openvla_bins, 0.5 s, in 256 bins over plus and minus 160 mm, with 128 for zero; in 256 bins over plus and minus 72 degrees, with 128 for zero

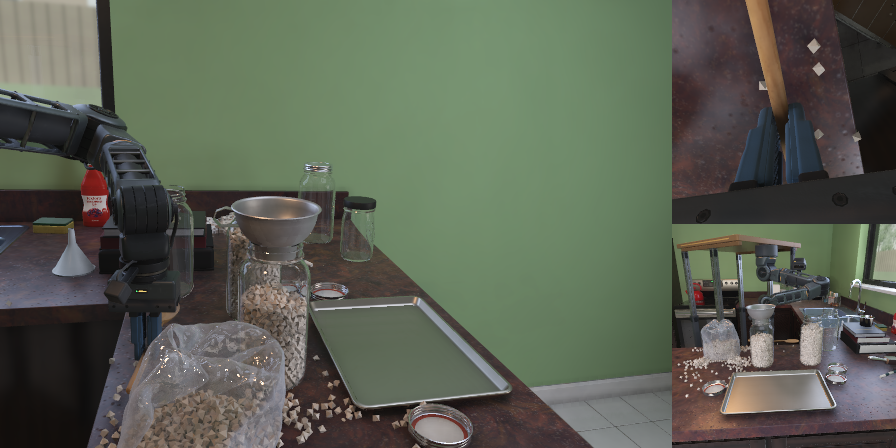R -294 195 803, -7 97 25, -99 -3 -14, 10. Camera 472, 6 -96 -26

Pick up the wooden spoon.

140 40 87 131 88 118 1
